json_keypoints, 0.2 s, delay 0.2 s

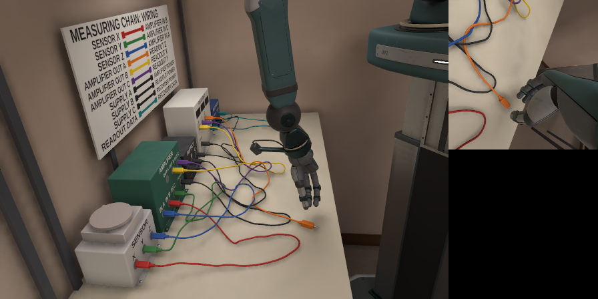R 316 -58 66, 16 48 -86, -79 -46 -41, 28, tips 15 25 125, 24 68 126, 6 68 125. Base. Camera 751 503 567, -34 -83 -44, -91 41 -9
{"arm": {"points": [296.5, -116.2, 169.5, 334.8, -46.9, 76.2, 296.9, -69.4, 56.5], "thumb": [15.4, 24.9, 124.5], "index": [23.9, 68.1, 125.5], "middle": [6.2, 68.4, 125.1]}, "base": [0.0, 0.0, 0.000]}

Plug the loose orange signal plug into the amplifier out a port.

{"arm": {"points": [307.5, -94.8, 176.0, 337.8, -52.5, 65.2, 291.0, -61.8, 59.3], "thumb": [15.6, 24.6, 124.7], "index": [23.9, 68.0, 125.6], "middle": [6.9, 69.0, 125.1]}, "base": [0.0, 0.0, -0.001]}
